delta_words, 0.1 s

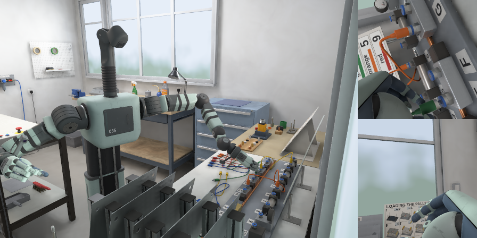R -378 312 620, 91 41 1, 22 -46 -86, 17, tips 13 19 105, 13 60 105, 5 37 62, -8 34 55. L 379 552 1126, 78 59 20, -25 1 97, 7, tips 12 -25 104, 13 -52 106, 5 -37 62, -8 -33 55. Base. Camera 632, 0 25 97, 100 1 0

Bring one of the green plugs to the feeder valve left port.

R right 0 tipaway 0 close 1t500500500i500500500m500499500r500500499 L right 0 close 5t500496500i501506500m500500500r500500500 B500500500
